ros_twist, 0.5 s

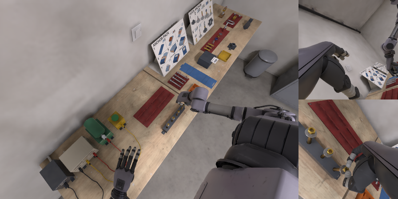R 255 -508 907, -23 -20 -95, 96 13 -25, 1, tips 15 35 108, 22 57 109, 5 45 64, -12 43 57, -28 39 52. L 275 -42 1079, 31 -85 -43, -15 40 -90, 96, tips 15 12 123, 26 -105 124, 5 -106 125, -16 -106 122, -40 -102 103. Base. Head -52 63. Camera 199 -49 1754, 28 -36 -89, -78 -62 0

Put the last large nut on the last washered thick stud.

right_twist: {linear: {x: 0.001, y: 0.000, z: -0.003}, angular: {x: -0.01, y: 0.00, z: -0.03}}
right_gripper: {position: 0.000}
right_thumb: {thumb_x: 0.000, thumb_y: 0.000, thumb_z: 0.000}
right_index: {index_x: 0.000, index_y: 0.000, index_z: 0.000}
right_middle: {middle_x: 0.000, middle_y: 0.000, middle_z: 0.000}
right_ring: {ring_x: 0.000, ring_y: 0.000, ring_z: 0.000}
right_little: {little_x: 0.000, little_y: 0.000, little_z: 0.000}
left_twist: {linear: {x: 0.000, y: 0.000, z: 0.000}, angular: {x: 0.00, y: 0.00, z: 0.00}}
left_gripper: {position: 0.096}
left_thumb: {thumb_x: 0.000, thumb_y: 0.000, thumb_z: 0.000}
left_index: {index_x: 0.000, index_y: 0.000, index_z: 0.000}
left_middle: {middle_x: 0.000, middle_y: 0.000, middle_z: 0.000}
left_ring: {ring_x: 0.000, ring_y: 0.000, ring_z: 0.000}
left_little: {little_x: 0.000, little_y: 0.000, little_z: 0.000}
cmd_vel: {linear: {x: 0.000, y: 0.000}, angular: {z: 0.000}}
head: {pan: 0.00, tilt: 0.00}
